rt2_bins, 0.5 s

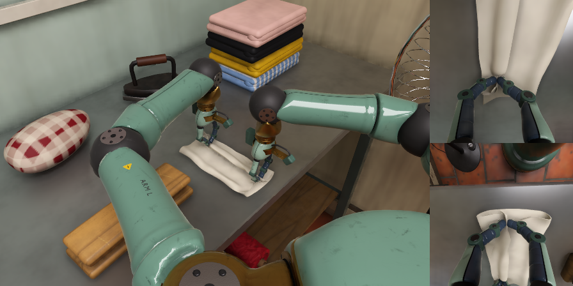R 421 64 16, 0 0 -100, -72 69 0, 0, tips 0 1 96, 0 11 96. L 527 173 16, 0 0 -100, -72 69 0, 0, tips 0 -1 96, 0 -11 96. Camera -78 164 531, 76 -1 -65, -2 -100 -1

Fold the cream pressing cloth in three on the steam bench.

0 123 132 140 129 128 128 189 128 104 135 128 148 136 124 132 140 128 128 124 0 128 176 135 128 82 136
